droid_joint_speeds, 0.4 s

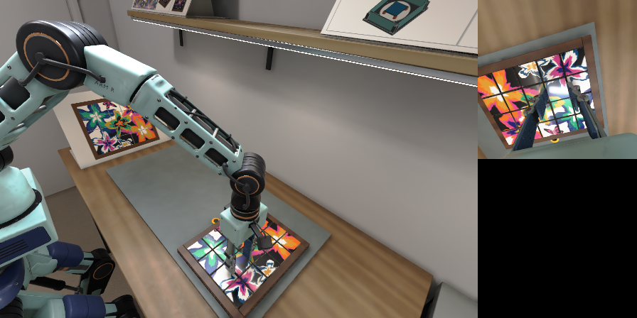R joints 44 48 -5 81 5 52 39, 424 -430 51, 0 0 -100, -100 -1 0, 48. Torso joints 330. Base. Camera 163 -657 598, 59 58 -56, 72 -69 6

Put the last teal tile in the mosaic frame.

[0.00, 0.00, 0.00, 0.00, 0.00, -0.01, 0.00, 0.54, 0.000, 0.000, 0.000, 0.000]
